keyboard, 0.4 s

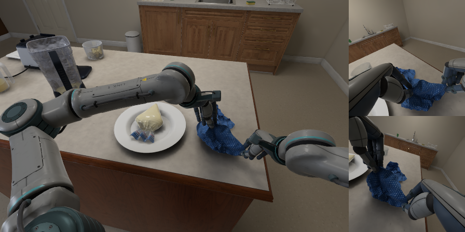R 213 455 329, -35 93 13, 36 1 93, 0, tips 17 48 121, 21 61 123, 4 45 122, -12 49 120, -28 52 107. L 118 397 399, 31 93 -19, -42 -4 -90, 0, tips 15 -42 124, 21 -55 121, 4 -50 124, -13 -48 119, -28 -50 106. Camera 1418, 0 68 74, 100 0 0

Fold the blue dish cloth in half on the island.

R> d9 r28 w26 thumb 0 -2 1 middle 1 0 0 L> a12 r16 w24 q1 l1 thumb 1 -13 -6 index 0 4 -1 middle 1 3 -2
